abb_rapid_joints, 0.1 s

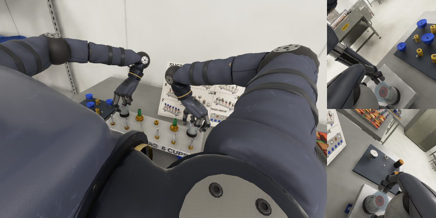R joints 103 24 -117 93 91 -104 163, 518 -197 104, 0 0 -100, -14 -99 0, 54, tips 14 12 124, 24 81 125, 6 81 126, -10 40 63, -21 39 57. L joints 92 15 -104 62 116 -112 -150, 526 132 105, 0 0 -100, 95 -30 0, 54, tips 16 -12 124, 24 -82 125, 6 -81 125, -10 -39 63, -21 -39 57. Torso joints 705. Base. Camera 20 -189 489, 81 21 -55, 30 -95 8
T_ROB_R: MoveAbsJ [103.4,23.9,-117.2,93.0,90.8,-103.6,162.6], vmax, fine, tool0;
T_ROB_R: g_MoveTo 54.4;
T_ROB_R: Set_thumb [13.9,11.8,124.3];
T_ROB_R: Set_index [23.6,81.3,125.1];
T_ROB_R: Set_middle [6.2,81.0,125.6];
T_ROB_R: Set_ring [-9.8,40.4,63.4];
T_ROB_R: Set_little [-21.5,39.1,57.4];
T_ROB_L: MoveAbsJ [92.4,14.8,-104.4,61.6,116.5,-111.7,-150.0], vmax, fine, tool0;
T_ROB_L: g_MoveTo 54.5;
T_ROB_L: Set_thumb [16.0,-12.2,124.3];
T_ROB_L: Set_index [23.7,-82.0,125.5];
T_ROB_L: Set_middle [5.8,-81.4,125.2];
T_ROB_L: Set_ring [-9.6,-39.5,62.5];
T_ROB_L: Set_little [-21.4,-38.6,56.7];
Set_torso [704.9];
Set_base [0.0,0.0,0.0];

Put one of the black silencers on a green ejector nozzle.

T_ROB_R: MoveAbsJ [103.4,23.9,-117.1,93.0,90.8,-103.6,162.5], vmax, fine, tool0;
T_ROB_R: g_MoveTo 54.3;
T_ROB_R: Set_thumb [13.9,11.9,124.4];
T_ROB_R: Set_middle [6.2,80.8,125.7];
T_ROB_R: Set_ring [-9.8,40.0,66.1];
T_ROB_R: Set_little [-21.5,39.1,59.4];
T_ROB_L: Set_thumb [15.0,-12.2,124.3];
T_ROB_L: Set_index [23.8,-81.5,125.5];
T_ROB_L: Set_middle [5.8,-81.5,125.2];
T_ROB_L: Set_ring [-9.7,-40.1,65.3];
T_ROB_L: Set_little [-21.5,-38.7,58.7];
Set_base [-0.2,0.0,0.0];
